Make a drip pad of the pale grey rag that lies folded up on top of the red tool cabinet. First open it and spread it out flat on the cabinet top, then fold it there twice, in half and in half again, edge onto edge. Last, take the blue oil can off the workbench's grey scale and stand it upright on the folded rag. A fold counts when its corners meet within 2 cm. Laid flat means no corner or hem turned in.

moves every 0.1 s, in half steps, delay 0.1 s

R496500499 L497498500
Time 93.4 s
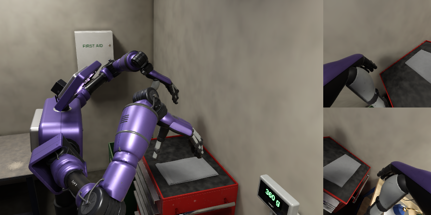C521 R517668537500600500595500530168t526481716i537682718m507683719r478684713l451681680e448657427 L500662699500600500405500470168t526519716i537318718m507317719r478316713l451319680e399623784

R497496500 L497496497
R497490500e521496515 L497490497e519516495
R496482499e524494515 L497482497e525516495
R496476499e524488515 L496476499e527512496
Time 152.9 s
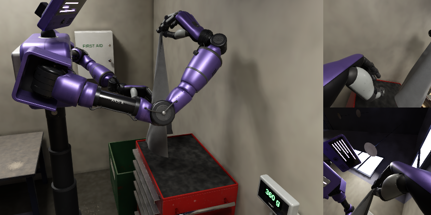C521 R499538643426533559469406513000t524576717i538591721m507587718r478588713l452592691e493618543 L475670705545547424411517458044t526453718i536383719m507383719r478382713l452379691e321607818

hold
hold
hold
hold
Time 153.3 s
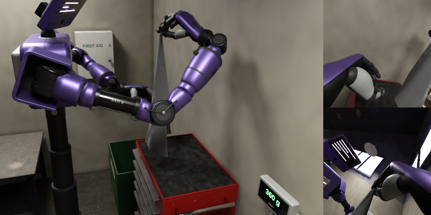C521 R499538643426533559469406513000t524576717i538591721m507587718r478588713l452592691e493618543 L475670705545547424411517458044t526453718i536383719m507383719r478382713l452379691e321607818

hold
hold
hold
hold
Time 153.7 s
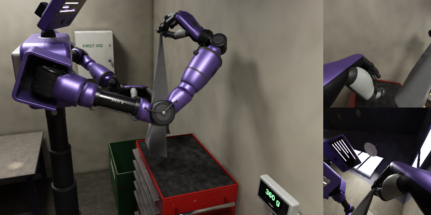C521 R499538643426533559469406513000t524576717i538591721m507587718r478588713l452592691e493618543 L475670705545547424411517458044t526453718i536383719m507383719r478382713l452379691e321607818

hold
hold
hold
hold
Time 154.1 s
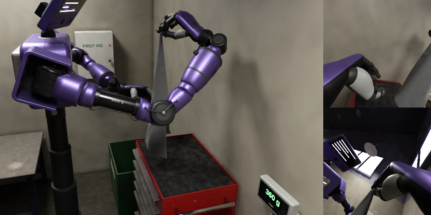C521 R499538643426533559469406513000t524576717i538591721m507587718r478588713l452592691e493618543 L475670705545547424411517458044t526453718i536383719m507383719r478382713l452379691e321607818

hold
hold
hold
hold
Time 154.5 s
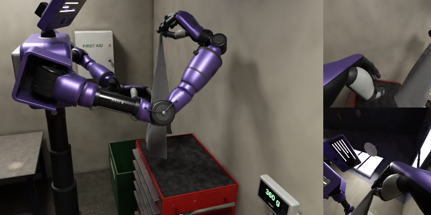C521 R499538643426533559469406513000t524576717i538591721m507587718r478588713l452592691e493618543 L475670705545547424411517458044t526453718i536383719m507383719r478382713l452379691e321607818

hold
hold
hold
hold
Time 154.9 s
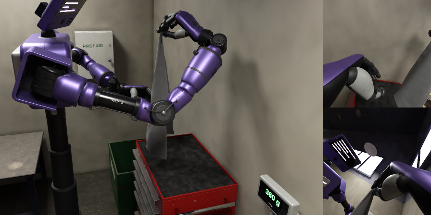C521 R499538643426533559469406513000t524576717i538591721m507587718r478588713l452592691e493618543 L475670705545547424411517458044t526453718i536383719m507383719r478382713l452379691e321607818

hold
hold
hold
hold
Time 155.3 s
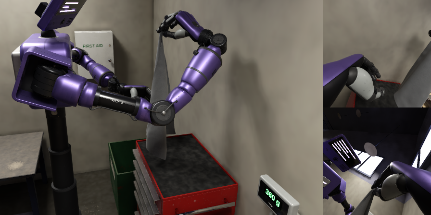C521 R499538643426533559469406513000t524576717i538591721m507587718r478588713l452592691e493618543 L475670705545547424411517458044t526453718i536383719m507383719r478382713l452379691e321607818

hold
hold
hold
hold
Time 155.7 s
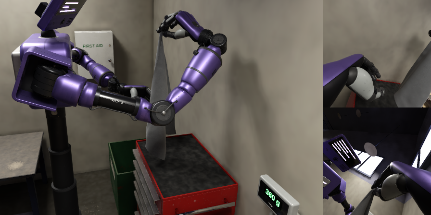C521 R499538643426533559469406513000t524576717i538591721m507587718r478588713l452592691e493618543 L475670705545547424411517458044t526453718i536383719m507383719r478382713l452379691e321607818

hold
hold
R485498506500494500500 L513504503500514500500
R474498515500488500500 L529512506501528498500
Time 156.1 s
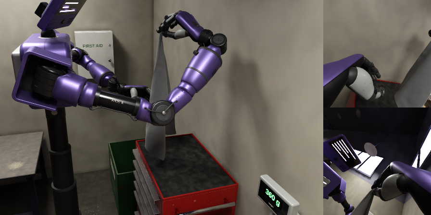C521 R499538643426533558469406513000t524576717i538591721m507587718r478588713l452592691e493618544 L475670704543547423410517459044t526453718i536383719m507383719r478382713l452379691e321607818

R471498522500486500500 L537516512503534500500
R471498522500486500500 L534518516502532501500
R470496517500486500500 L532514514503530500500
R468494513498488499500 L530516507503528500500
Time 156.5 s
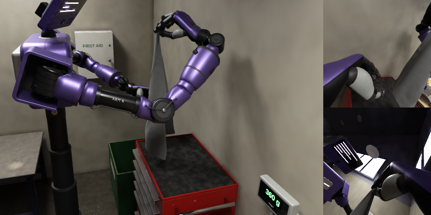C521 R493538647420532551468406509000t524576717i538591721m507587718r478588713l452592691e492617552 L482674706520547414402516486044t526453718i536383719m507383719r478382713l452379691e328619815

R468496513498488499500 L536512507504526498500
R470498517500488500500 L538514508504526498500
R473500519500488500500 L536514510504526498500
R470500520500488500500e496470541 L535514506504526498500
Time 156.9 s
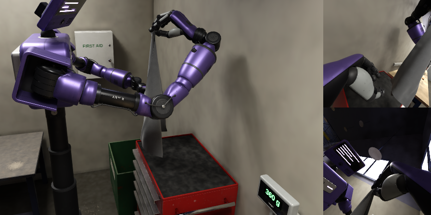C521 R487538650416532543467406507000t524576717i538591721m507587718r478588713l452592691e491616559 L489678707497548412402517512044t526453718i536383719m507383719r478382713l452379691e344629809

R469498515500488500500 L531512497504526498500
R468496513501488498500 L529512488506528500500e622518454
R470498514500488497500 L523514472506530500500e625514448
R470498517498488499500 L519514461506530500500e624512440
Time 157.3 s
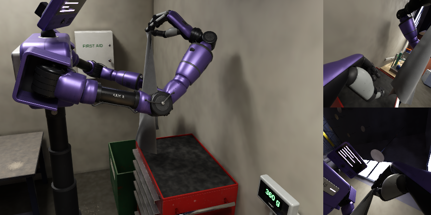C521 R481538653412532536467406503000t524576717i538591721m507587718r478588713l452592691e490614564 L494681707479548415407517532044t526453718i536383719m507383719r478382713l452379691e360633803

R469498518500488500500 L516516456507530498500e622510433
R467496517500488500500e497464534 L513514453505530497500e626506425
R467496517500488500500e503454524 L511514452505530497500
R472496515500488500500e506450518 L514514452507532498500
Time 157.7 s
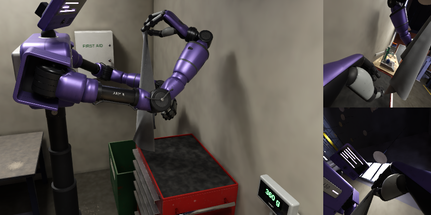C521 R474538657409532526466406500000t524576717i538591721m507587718r478588713l452592691e488611571 L497685698457549424420518557044t526453718i536383719m507383719r478382713l452379691e386635788

R472498515498488499500e503452518 L514516452507532498500
R472500515498490499500e503452524 L513516451505532497500
R470498517498490499500e499454526 L510514451504532498500
R470496514500492497500e493462536 L506512453507530498500
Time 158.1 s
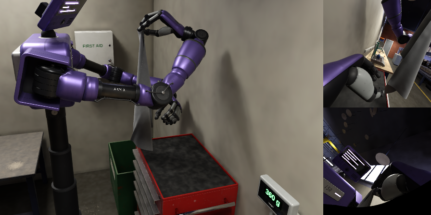C521 R469538661407532517467406497000t524576717i538591721m507587718r478588713l452592691e489605573 L499689689441550437436519575044t526453718i536383719m507383719r478382713l452379691e409634768

R478498508500496497500e492474535 L500508466507520498500
Re495476525
R493498502500500500500 L496498499504502498500
hold
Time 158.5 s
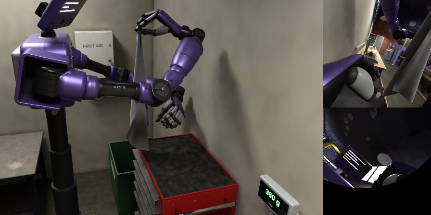C521 R466538662407533514466406496000t524576717i538591721m507587718r478588713l452592691e489604575 L500690684433551446446517583044t526453718i536383719m507383719r478382713l452379691e417631759

hold
hold
hold
R495498496 L494500498
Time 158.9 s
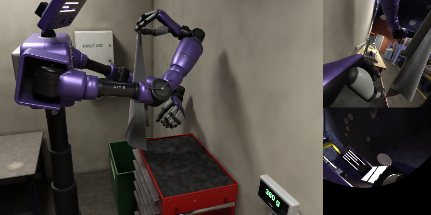C521 R466538662407533514466406496000t524576717i538591721m507587718r478588713l452592691e488604575 L500690685433552446447517583044t526453718i536383719m507383719r478382713l452379691e416631760

R495498496 L495500496
hold
hold
hold
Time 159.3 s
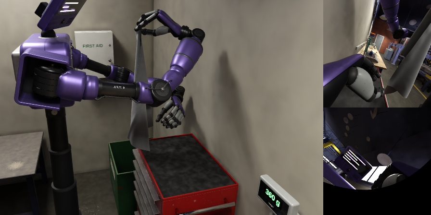C521 R466538662407533514466406496000t524576717i538591721m507587718r478588713l452592691e489604575 L500690684433552446446517583044t526453718i536383719m507383719r478382713l452379691e416631759

hold
hold
hold
hold
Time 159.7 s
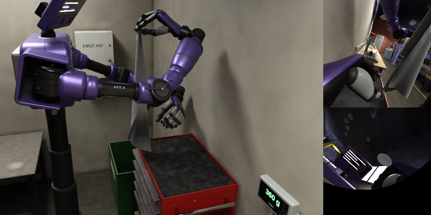C521 R466538662407533514466406496000t524576717i538591721m507587718r478588713l452592691e488604575 L500690684433552446446517583044t526453718i536383719m507383719r478382713l452379691e416631759

hold
hold
hold
hold
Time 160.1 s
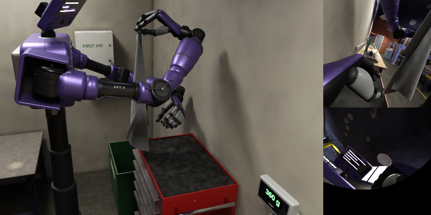C521 R466538662407533514466406496000t524576717i538591721m507587718r478588713l452592691e488604575 L500690684433552446446517583044t526453718i536383719m507383719r478382713l452379691e416631759

hold
hold
hold
hold
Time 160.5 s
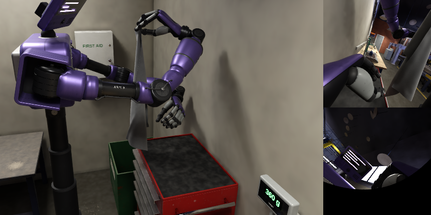C521 R466538662407533514466406496000t524576717i538591721m507587718r478588713l452592691e488604575 L500690684433552446446517583044t526453718i536383719m507383719r478382713l452379691e416631759

hold
hold
hold
hold
